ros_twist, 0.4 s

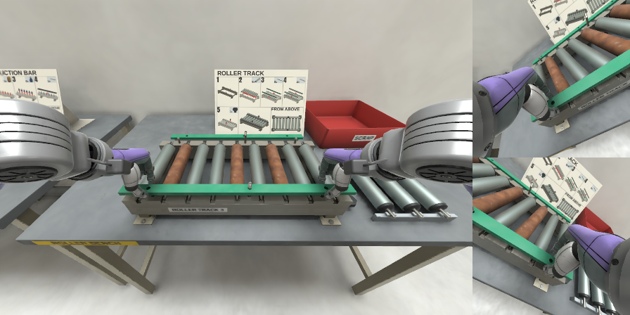R 447 -210 914, 0 0 -100, 100 0 0, 11, tips 16 29 124, 15 64 126, 7 45 63, -10 43 56. L 447 209 914, 0 0 -100, -100 -1 0, 11, tips 15 -29 124, 15 -64 126, 7 -45 63, -10 -44 56. Base. Head 0 39. Camera 203 0 1202, 78 0 -63, 0 -100 0

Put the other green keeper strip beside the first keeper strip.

right_twist: {linear: {x: 0.001, y: 0.001, z: 0.025}, angular: {x: 0.00, y: 0.00, z: 0.00}}
right_gripper: {position: 0.000}
right_thumb: {thumb_x: 0.000, thumb_y: 0.000, thumb_z: 0.000}
right_index: {index_x: 0.000, index_y: 0.000, index_z: 0.000}
right_middle: {middle_x: 0.000, middle_y: 0.000, middle_z: 0.000}
right_ring: {ring_x: 0.000, ring_y: 0.000, ring_z: 0.000}
left_twist: {linear: {x: 0.002, y: -0.001, z: 0.025}, angular: {x: 0.00, y: 0.00, z: 0.00}}
left_gripper: {position: 0.000}
left_thumb: {thumb_x: 0.000, thumb_y: 0.000, thumb_z: 0.000}
left_index: {index_x: 0.000, index_y: 0.000, index_z: 0.000}
left_middle: {middle_x: 0.000, middle_y: 0.000, middle_z: 0.000}
left_ring: {ring_x: 0.000, ring_y: 0.000, ring_z: 0.000}
cmd_vel: {linear: {x: 0.000, y: 0.000}, angular: {z: 0.000}}
head: {pan: 0.00, tilt: 0.00}
